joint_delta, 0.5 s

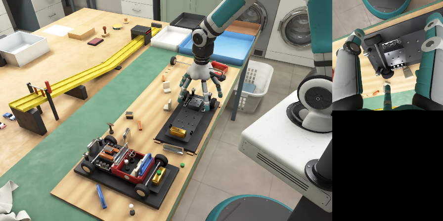R joints -7 16 126 0 38 -34, 469 55 97, 0 0 -100, 75 66 0, 158, tips 0 -89 147, 109 -36 132, 52 72 148, -53 73 147, -108 -35 133. Torso joints 687. Base. Camera -86 715 730, 57 -50 -65, -66 -75 0

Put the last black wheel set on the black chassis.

R589607304499591412499t500500500i503499497m501501500r500499500l496499496
